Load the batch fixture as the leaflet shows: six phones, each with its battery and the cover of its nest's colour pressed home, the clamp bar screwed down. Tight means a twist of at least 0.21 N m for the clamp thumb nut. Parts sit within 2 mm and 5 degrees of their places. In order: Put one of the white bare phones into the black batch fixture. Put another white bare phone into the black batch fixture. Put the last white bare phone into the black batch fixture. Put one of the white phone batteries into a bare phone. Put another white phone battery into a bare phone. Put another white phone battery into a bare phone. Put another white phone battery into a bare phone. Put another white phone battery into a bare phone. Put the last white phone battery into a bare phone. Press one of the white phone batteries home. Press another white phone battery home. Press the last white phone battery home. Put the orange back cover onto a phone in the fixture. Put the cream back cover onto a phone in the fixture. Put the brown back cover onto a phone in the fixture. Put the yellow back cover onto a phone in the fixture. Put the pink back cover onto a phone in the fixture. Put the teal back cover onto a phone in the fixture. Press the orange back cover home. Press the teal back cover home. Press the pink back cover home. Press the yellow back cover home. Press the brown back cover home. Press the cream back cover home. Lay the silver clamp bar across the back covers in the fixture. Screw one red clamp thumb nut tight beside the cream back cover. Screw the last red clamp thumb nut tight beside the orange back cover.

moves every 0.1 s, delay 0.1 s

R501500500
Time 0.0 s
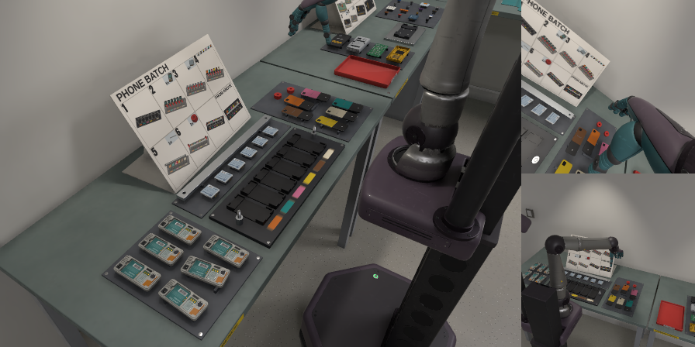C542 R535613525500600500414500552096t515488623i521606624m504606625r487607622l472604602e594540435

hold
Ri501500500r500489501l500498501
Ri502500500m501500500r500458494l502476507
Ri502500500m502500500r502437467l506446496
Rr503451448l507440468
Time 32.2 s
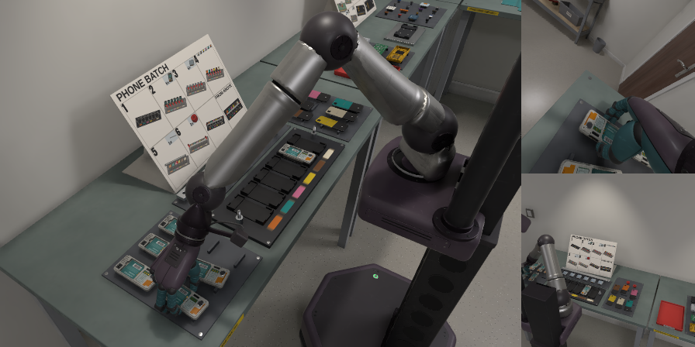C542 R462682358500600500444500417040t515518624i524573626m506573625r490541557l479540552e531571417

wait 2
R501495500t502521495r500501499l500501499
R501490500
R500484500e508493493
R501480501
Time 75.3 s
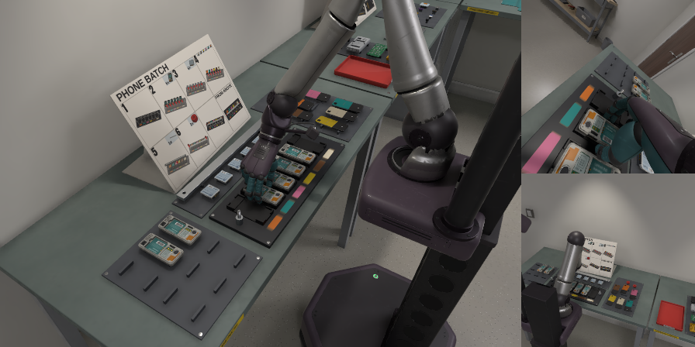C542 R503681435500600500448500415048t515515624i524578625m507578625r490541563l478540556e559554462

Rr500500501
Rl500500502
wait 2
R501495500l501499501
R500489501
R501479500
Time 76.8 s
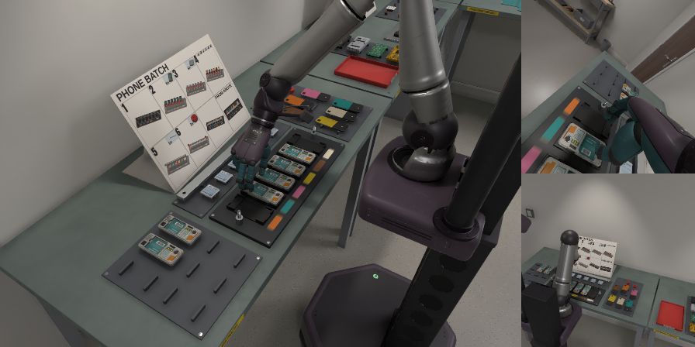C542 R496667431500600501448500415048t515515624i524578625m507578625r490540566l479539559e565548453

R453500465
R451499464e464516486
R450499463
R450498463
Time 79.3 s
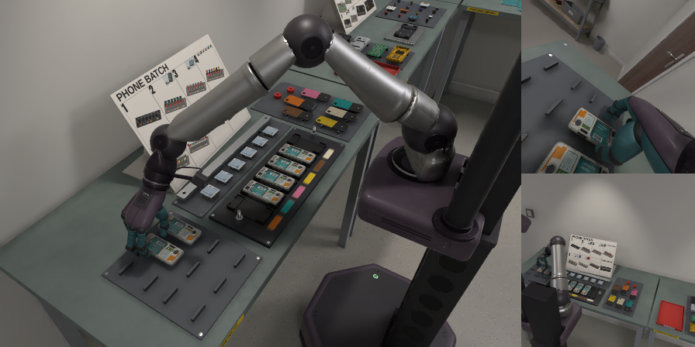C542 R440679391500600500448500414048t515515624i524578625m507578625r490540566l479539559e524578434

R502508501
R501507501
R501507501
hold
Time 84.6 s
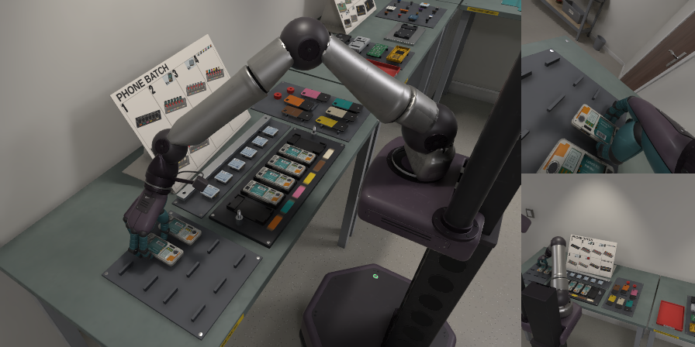C542 R441682391500600500448500415040t515520624i524574625m506574625r490540564l479540558e523580434

Rt502525494r500500497l500500498
Rr500500497l500500498
R501495500r500500497l500500498
R501491500
R501485500r500501497l500501498
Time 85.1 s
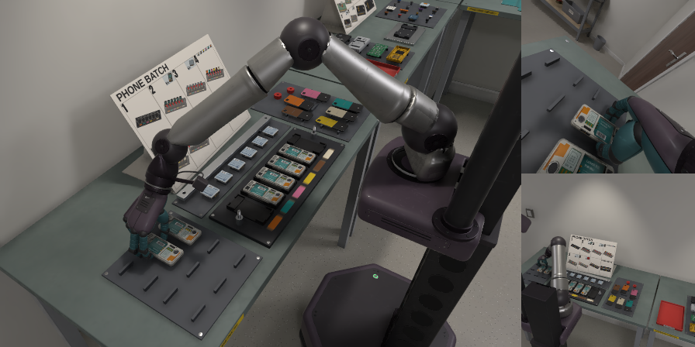C542 R441682391500600500448500415039t515519624i524574625m506574625r490540560l479540554e523580434

R501480500
R501473501e507489495
R501468501r500501499l500501498
R504466504
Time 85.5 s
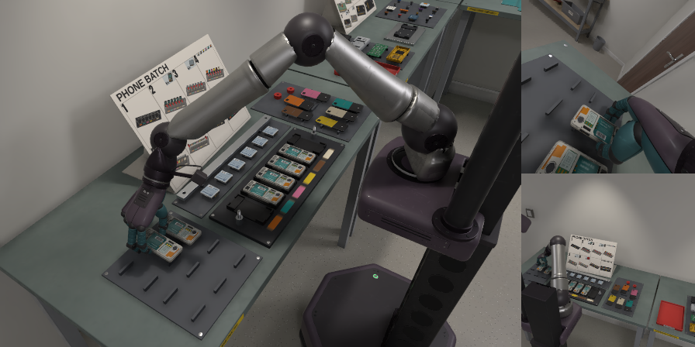C542 R440677391500600500448500415039t515519624i524574625m506574625r490541557l478541552e525577434

R507468508
R514476515r499502499
R520484521
R528492527
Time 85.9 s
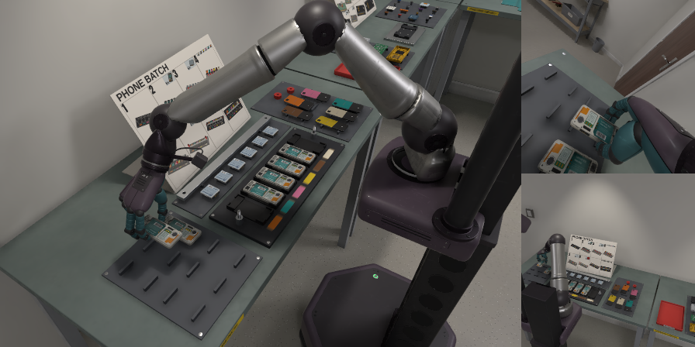C542 R442667393499600501448500415039t515519624i524574625m506574625r490542556l478542551e529571434

R534496533e520479519
R539499538500499500500
R541500542
R543500543
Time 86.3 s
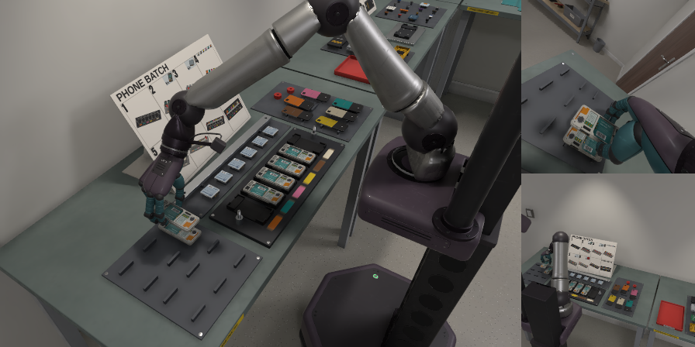C542 R452665403499600501448500414039t515519624i524574625m506574625r490543556l478542551e536564440

R544499545
R544497544e529483519
R543497544
R542498543
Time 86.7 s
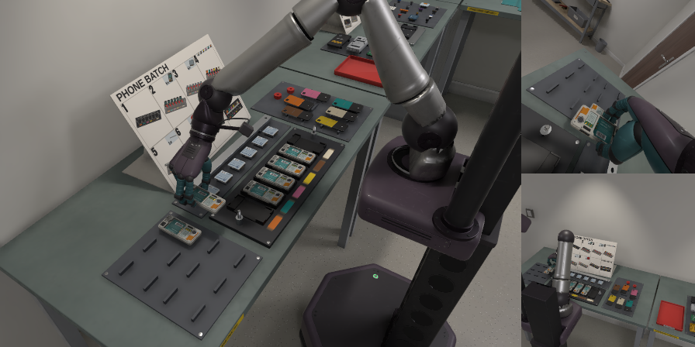C542 R465665418499600501449500414039t515519624i524574625m506574625r490543556l478542551e546558449

R542499543
R542499545
R542498546
R541499547
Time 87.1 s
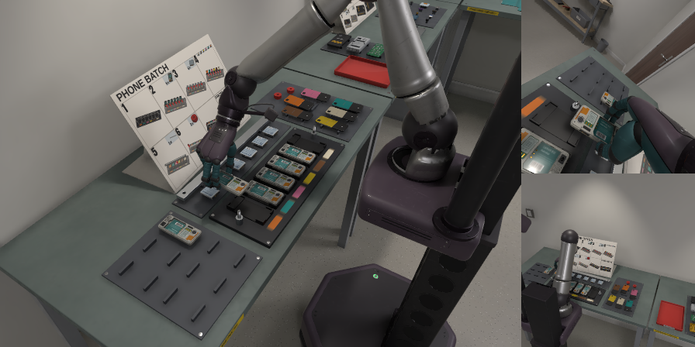C542 R479665432499600500449500414039t515519624i524574625m506574625r490543556l478542551e555553454

R541501547
R541502548e520494508
R542501549
R542499548
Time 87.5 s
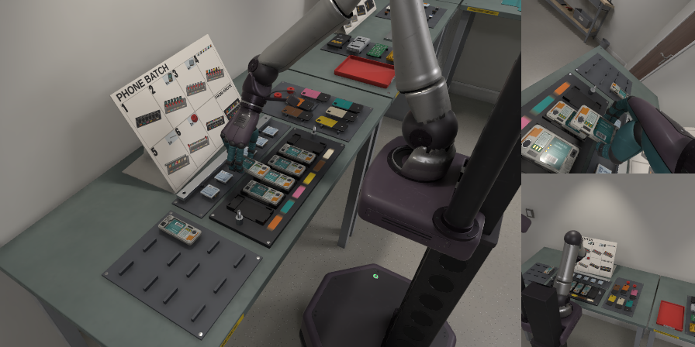C542 R492665447499600500449500414039t515519624i524574625m506574625r490543556l478542551e563551458

R543498546
R543498545
R543498545501499500500
R543499545
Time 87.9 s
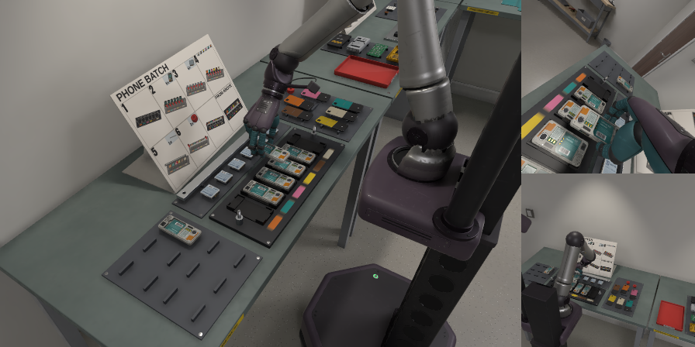C542 R506665463499600500449500414039t515519624i524574625m506574625r490543556l478542551e570549460

R543498545
R543500545
R542501544
R536502539t501526493m500488497
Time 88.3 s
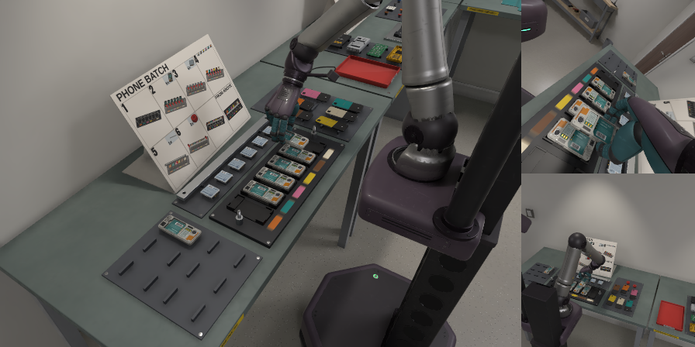C542 R519664478498600501450500414039t515519624i524574625m506574625r490543556l478542551e575548463

R530502532
R522508524
R517515517
R510522510500500500500
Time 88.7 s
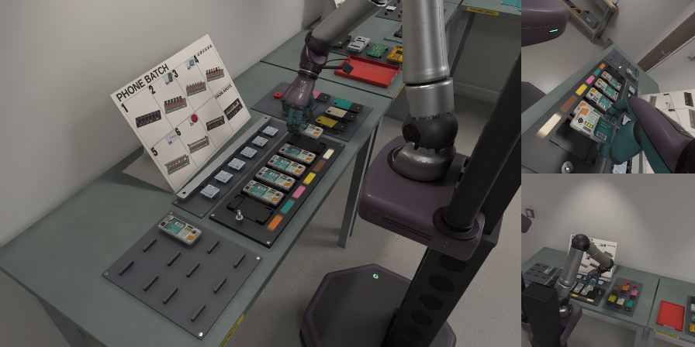C542 R530666489499600501450500414039t514520624i524574625m507574625r490543556l478542551e578550468

R506525504
R502522500
R501517499
R501509499
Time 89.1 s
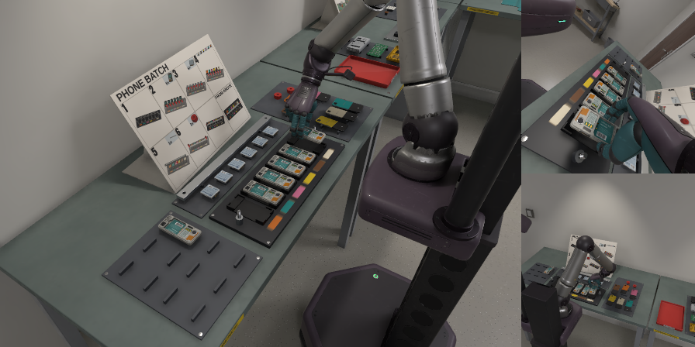C542 R532673492499600501450500414039t514520624i524574625m507574625r490543556l478542551e576553474

R501504499
Rt504525493m499487496
hold
hold
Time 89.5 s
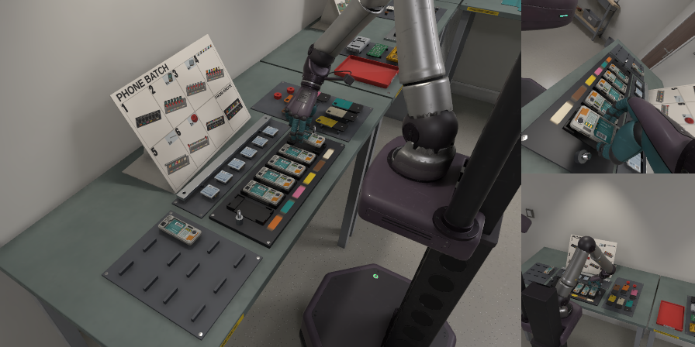C542 R532676492499600501450500414039t514520624i524574625m507574625r490543556l478542551e575554475

hold
hold
hold
R500500499
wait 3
R501501500e495501500
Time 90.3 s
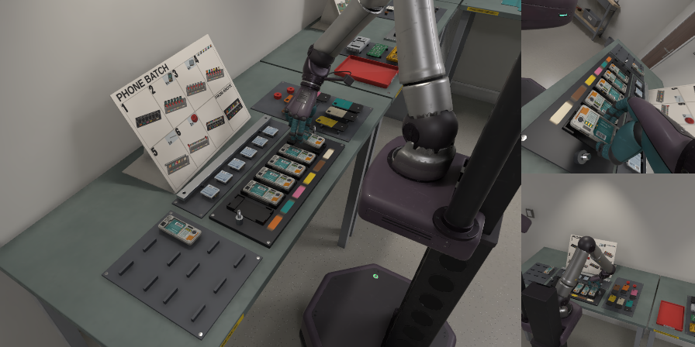C542 R532676492499600501450500414039t516519624i524574625m507574625r490543556l478542551e575554475

R501503500499501499500
R501505500499501498500
R501506500498501497500
R501505501
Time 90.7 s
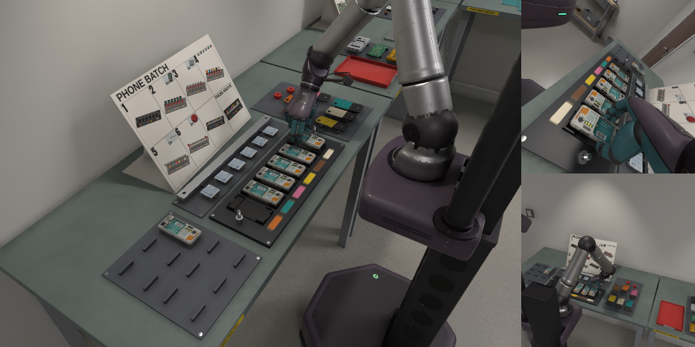C542 R532677492500600500449500414039t516519624i524574625m507574625r490543556l478542551e574555476

R501504501499500498500
R501503500
hold
hold
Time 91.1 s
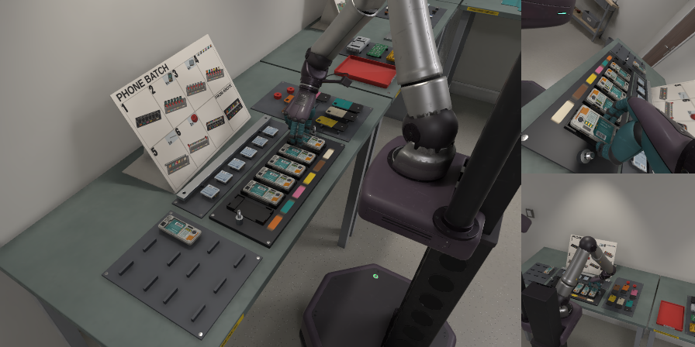C542 R532679492502600499449500414039t516519624i524574625m507574625r490543556l478542551e572556477

hold
R501499500500500499500
R501500500t501525493
R501501499
R501503499
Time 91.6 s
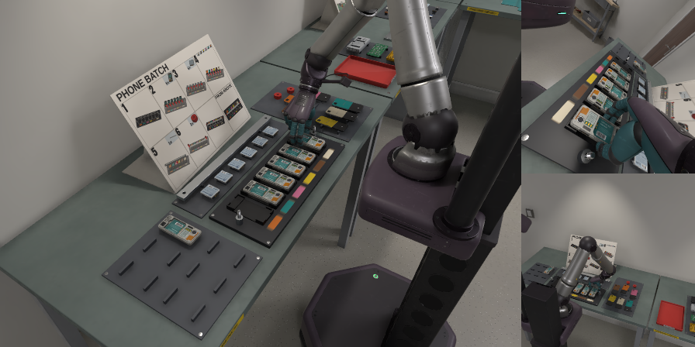C542 R532679492503600499449501414039t515519624i524574625m507574625r490543556l478542551e572556477

R500503499
R500502499
hold
R502500499
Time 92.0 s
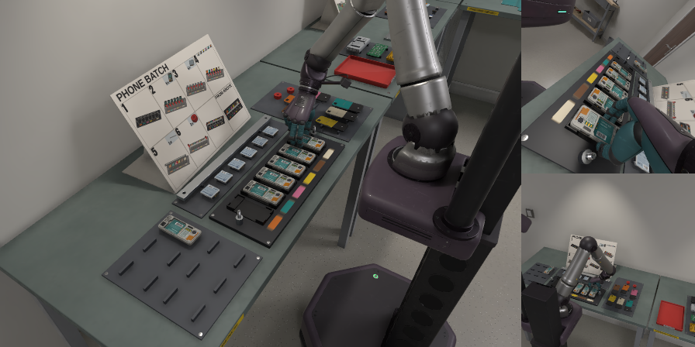C542 R532680492503600499449501414039t515519624i524573625m507574625r490543556l478542551e572557478

R502500499
R502500499499500499500
R501501499499500498500
hold
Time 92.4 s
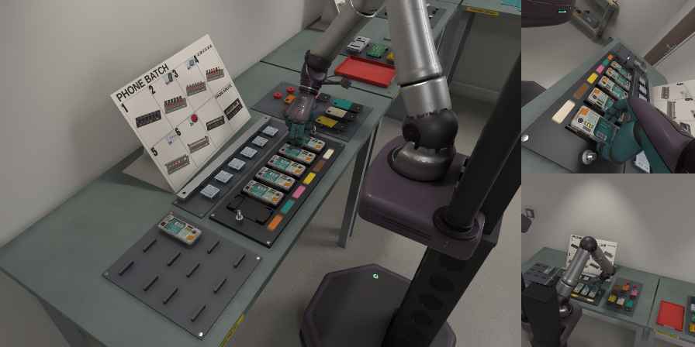C542 R532680492503600498449500414039t514519624i524573625m507574625r490543556l478542551e572557478

R500502500499500498500t503526494m499488497
hold
hold
hold
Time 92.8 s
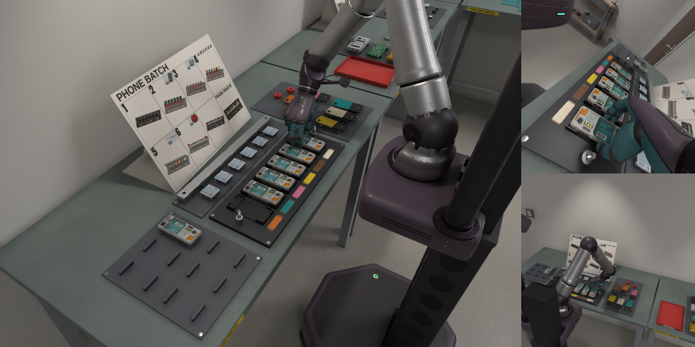C542 R532680492505600497449500414039t515519624i524573625m506573625r490543556l478542551e571557478

R501502500
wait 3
R500501500
hold
R501501500501501499500
hold
hold
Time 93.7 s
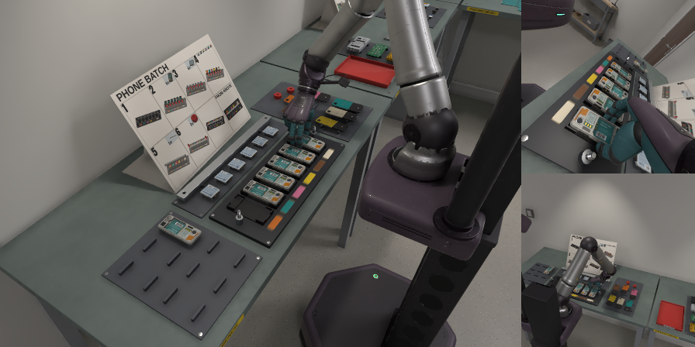C542 R532680492505600497449500414039t515519624i524573625m506574625r490543556l478542551e571557479

R501502500
R501502500500500499500
R501503500
hold
hold
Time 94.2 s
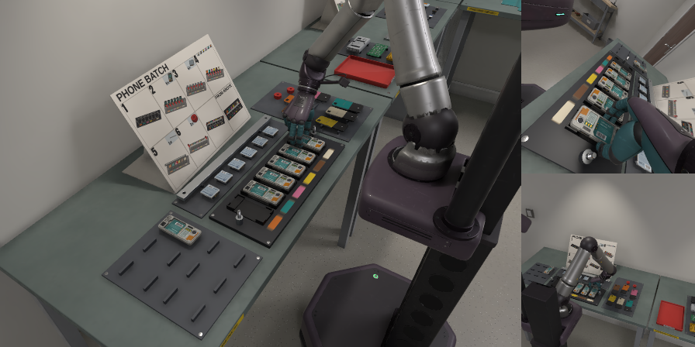C542 R532680492506600496448500414039t515519624i524573625m506574625r490543556l478542551e571558479

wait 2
R501502500t502513498i499493499m500494499
R501502501t500501500i500499500m500499500
Rt500498500i500502500m500502500
Rt500497500i500504500m500504500
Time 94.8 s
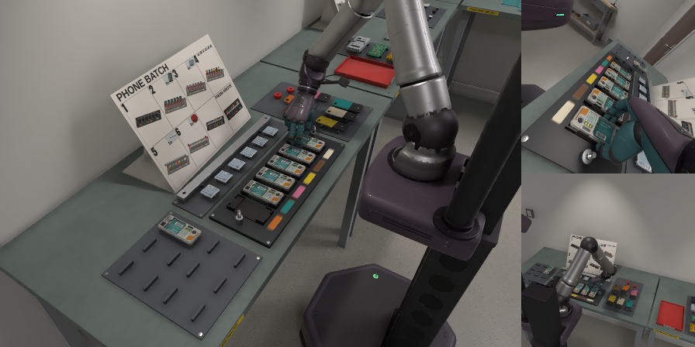C542 R532680492505600496448499414041t515518625i524574625m507574625r490543556l478542551e571558479

R501501500
hold
R501501499i500499500m500503500
Ri500499500
R501501499500500499500m499504501
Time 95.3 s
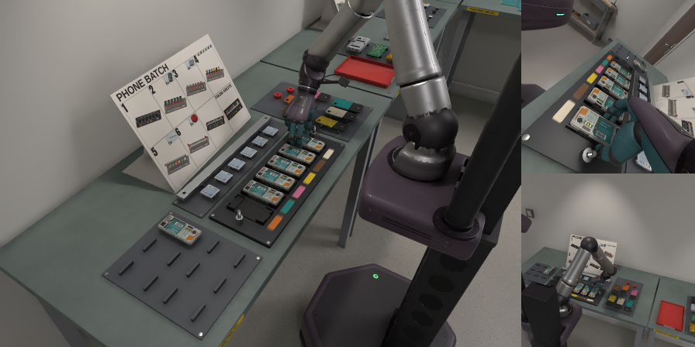C542 R532680493506600496448500414046t515515625i524577625m507576625r490543556l478542551e571558479

hold
hold
hold
R500500498m500504501
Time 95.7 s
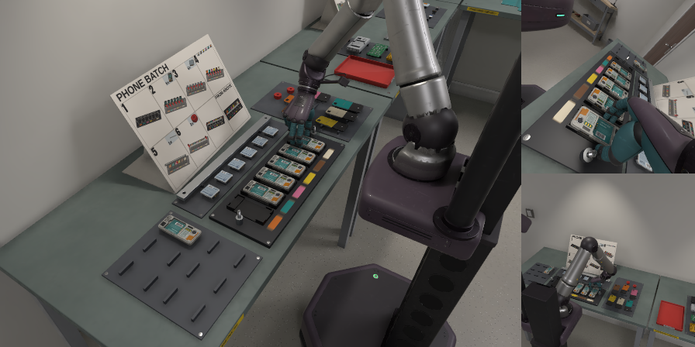C542 R533680492506600496448500414047t515515625i524577625m506577625r490543556l478542551e571558479

R499500497t500497500i500502500m500506501r500499502l500499501
R499499497t500498500m500507500r500498504l500499504
R499498497t500499500i500502500r501497505l501498506
R499498498m500508501r500499506
R499498498i500501500l500500502
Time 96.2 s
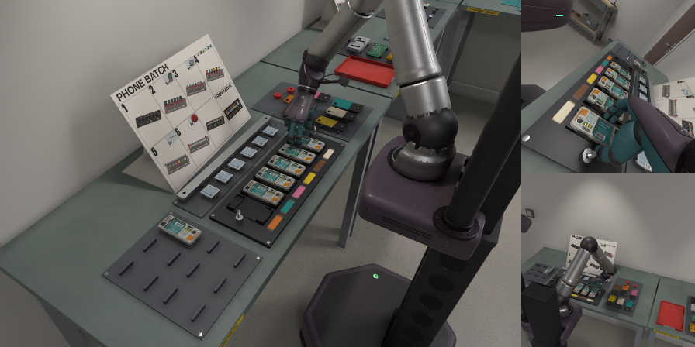C542 R532680492506600496448500414050t515513625i524579625m506578625r490541560l478540554e571558479

Rm500507501r500500504l500500502
Rm500507501r500500502
Rr500500502
Rt500501500l501500502
hold
Rm500507501
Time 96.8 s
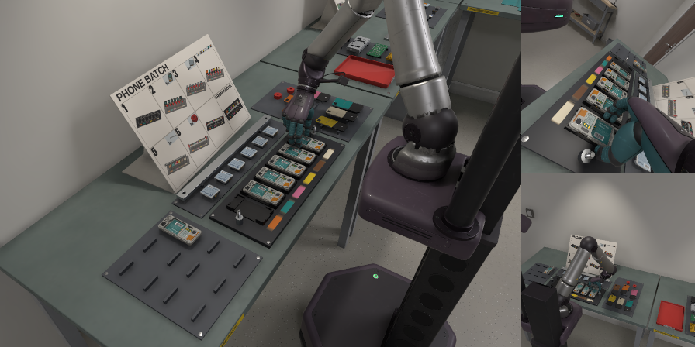C542 R532679492507600496448500414051t515514625i524579625m506580625r490540566l479539559e571557478

R500498498
R500494498
R499486498
R500477499
R498471497
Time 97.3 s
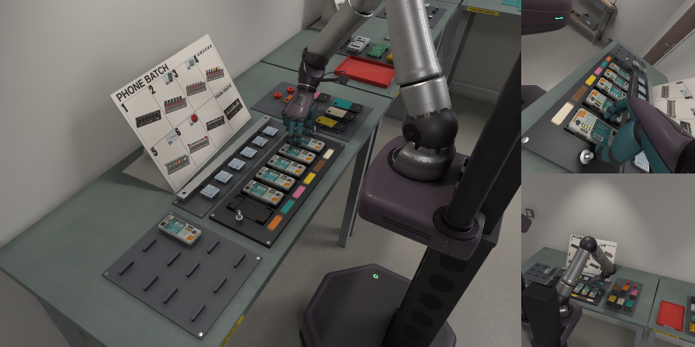C542 R532678492507600496448500414052t515514625i524579625m506583626r490541566l479539560e571556477

R495469492m500501500
R489475485m500495499
R483484479m500494499
R476492472501500501500
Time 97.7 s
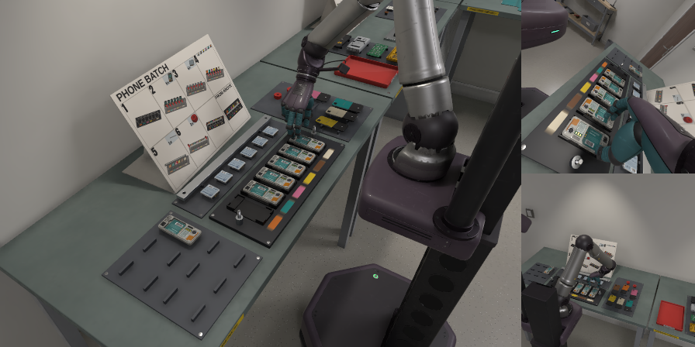C542 R530669490507600496448500414053t515514625i524579625m506585626r490541566l479539560e574552471

R468497466m500498500
R462499460m500499500
R459500457
R458500456500500502500
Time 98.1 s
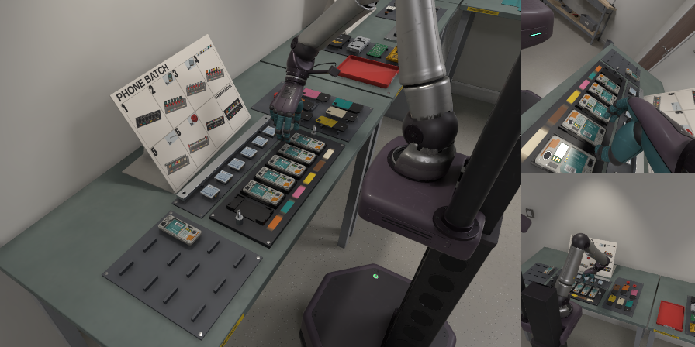C542 R521667480506600497448501414050t515514625i524579625m506580625r490541566l479539560e572551467

R459499455
R459499455e483501487
R459501455501500502500
R458501455t500497500i500503500m500502500
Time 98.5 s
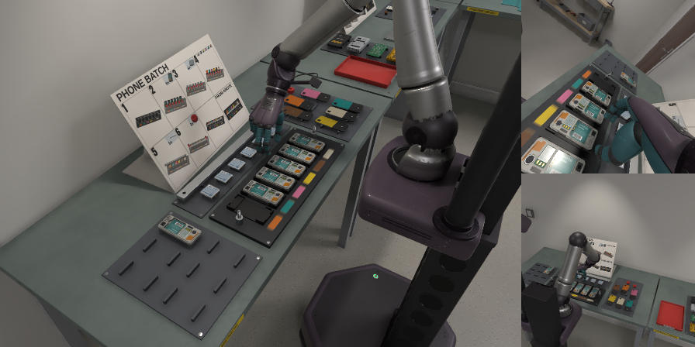C542 R507667466505600497448500414050t515514625i524579625m506580625r490541566l479539560e567551463

R458500456
R458498456
R458497455500500502500
R457497454
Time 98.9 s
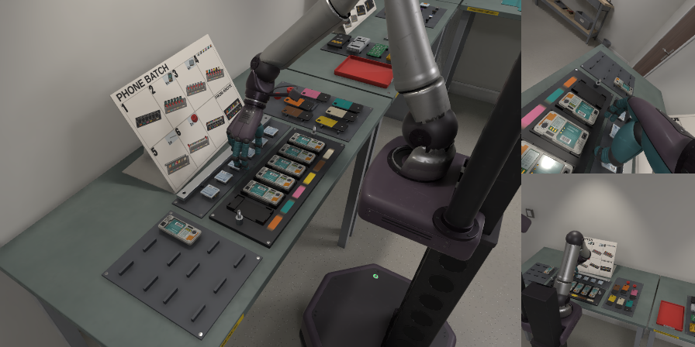C542 R492667451504600498448501414055t515512625i524582625m506582625r490541566l479539560e560552460

R457498455
R456498456501500502500
R457499456
R457498456e472513481
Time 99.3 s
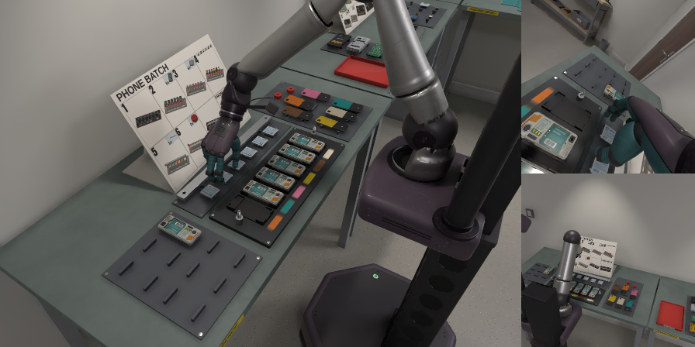C542 R478667436503600499448501414055t515512625i524582625m506582625r490541566l479539560e552556456

R456499456500500502500
R456498457500500502500
R459498458
R464499461
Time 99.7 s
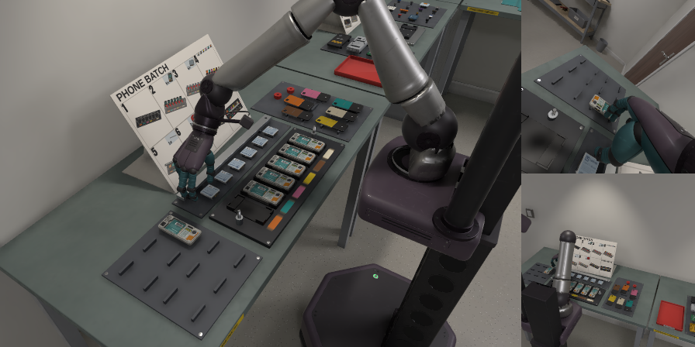C542 R463667422502600499448500414055t515512624i524582625m506582625r490541566l479539560e543560450

R469501466501500502500
R475507473
R483514481
R490522488
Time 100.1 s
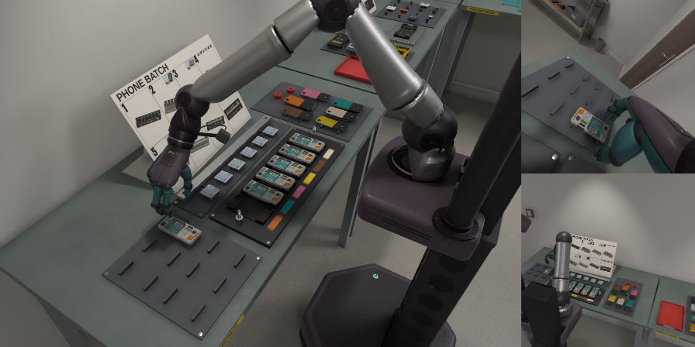C542 R451667410501600500449501414055t515512624i524582625m506582625r490541566l479539560e535566444

R497527492e485516497
R499527496
R501523499
R501516500
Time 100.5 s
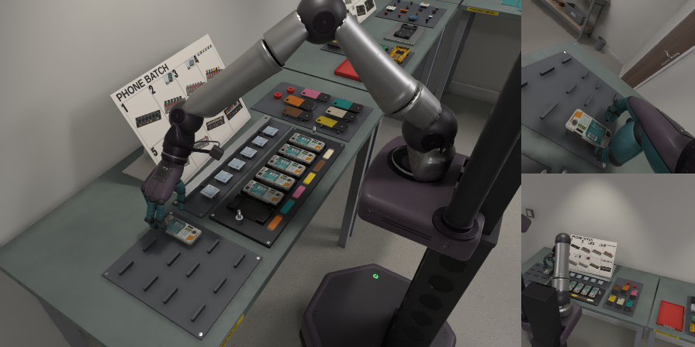C542 R449675406500600500449500414055t515512624i524582625m506582625r490541566l479539560e530571442

hold
hold
hold
hold
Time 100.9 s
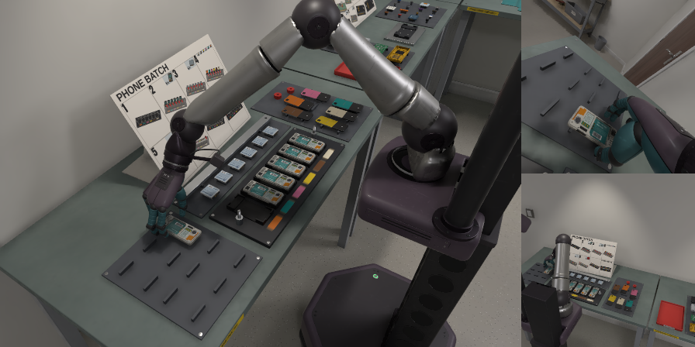C542 R448679406500600500449500414055t515512624i524582625m506582625r490541566l479539560e528573443

hold
R501499501
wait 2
R502501501
R502504500
R501506500
R501507499
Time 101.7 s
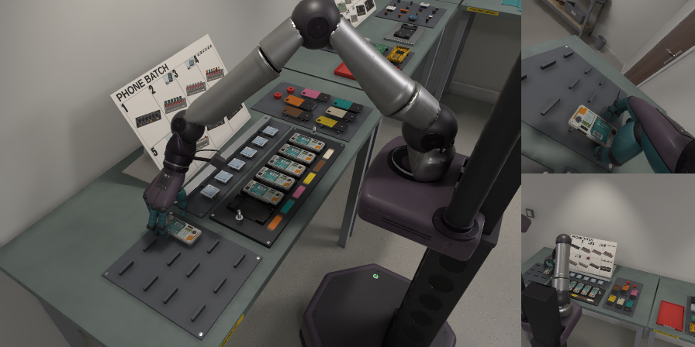C542 R449680406500600500448500414055t515512624i524582625m506582625r490541566l479539560e528573443

hold
R501502500
hold
hold
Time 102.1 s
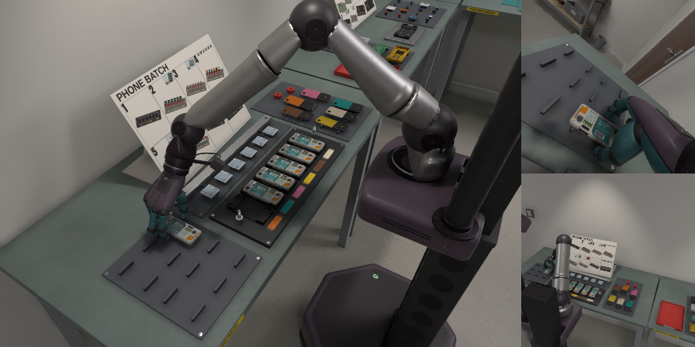C542 R448682406500600500448500414055t515512624i524582625m506582625r490541566l479539560e527574444

hold
R502500500
R503501499
hold
R502501500
hold
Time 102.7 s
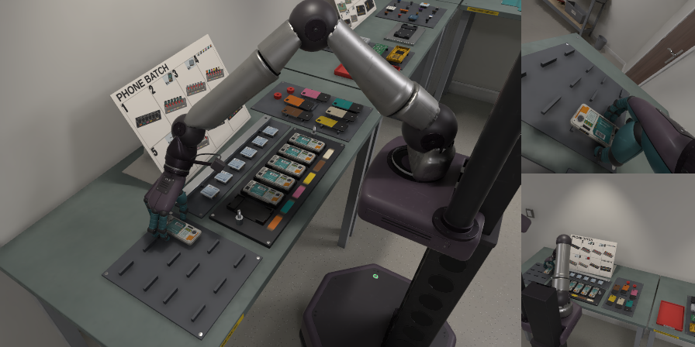C542 R449682406500600500448500414055t515512624i524582625m506582625r490541566l479539560e527575444

hold
hold
Rt500506500i500495500m500495500
hold
Ri500495500m500495500
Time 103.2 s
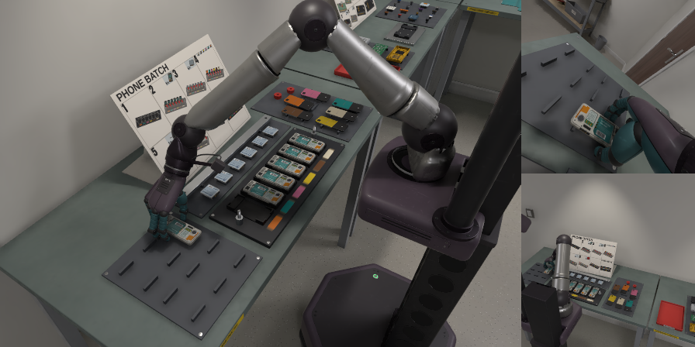C542 R449683406500600500448500414053t515513625i524581625m506581625r490541566l479539560e527575444

Rt500504500i500495500m500495500
Rt500504500i500495500m500495500
Rt500499500i500495500m500498500
Rt500506499i500498500m500498499
